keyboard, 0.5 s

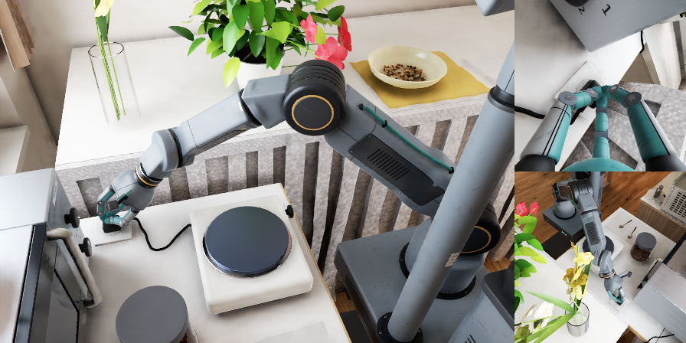R -339 719 633, -67 74 -9, -48 -34 81, 0, tips 0 -4 145, 6 5 147, -4 5 147. Camera 767, 0 67 74, 100 0 0

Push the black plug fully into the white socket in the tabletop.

> f11 s1 z18
